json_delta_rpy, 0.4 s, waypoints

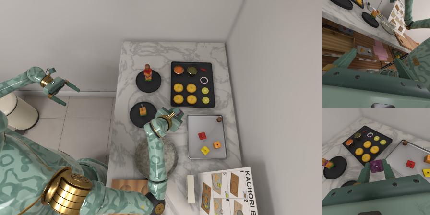R 544 -411 156, 76 -19 -62, -24 -97 0, 34. L 415 149 68, -3 -94 -33, -92 -10 39, 110. Base. Camera 183 -487 1039, 36 16 -92, 43 -90 1

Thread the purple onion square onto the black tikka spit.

{"right": {"position": {"x": -20.9, "y": 50.6, "z": 14.5}, "rotation": {"roll": 0.2, "pitch": 0.2, "yaw": 17.7}, "grip": 0.27}, "left": {"position": {"x": 0.1, "y": -0.1, "z": 0.0}}, "base": {"forward": 0.0, "left": -0.1, "turn_left": 0.0}}
